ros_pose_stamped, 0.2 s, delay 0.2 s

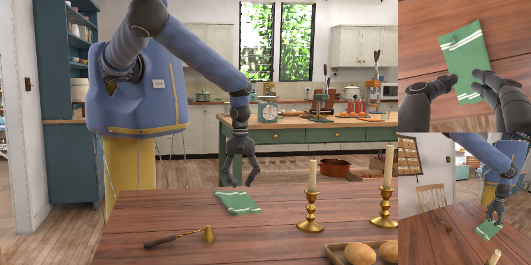R 663 -120 82, 3 0 -100, -87 -49 -3, 27, tips 0 -25 176, 15 24 178, -15 24 178. Camera 1307 -1169 464, -62 77 -16, 78 63 0
pose: {position: {x: 0.6628, y: -0.1202, z: 0.0824}, orientation: {x: -0.862, y: 0.506, z: -0.013, w: 0.008}}
gripper: {position: 0.0268}
thumb: {thumb_x: 0.0000, thumb_y: -0.0253, thumb_z: 0.1765}
index: {index_x: 0.0152, index_y: 0.0238, index_z: 0.1778}
middle: {middle_x: -0.0152, middle_y: 0.0242, middle_z: 0.1780}

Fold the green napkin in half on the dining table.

pose: {position: {x: 0.5895, y: -0.0748, z: 0.0843}, orientation: {x: -0.961, y: 0.276, z: -0.006, w: 0.000}}
gripper: {position: 0.0270}
thumb: {thumb_x: 0.0000, thumb_y: -0.0260, thumb_z: 0.1764}
index: {index_x: 0.0152, index_y: 0.0237, index_z: 0.1779}
middle: {middle_x: -0.0152, middle_y: 0.0248, middle_z: 0.1777}
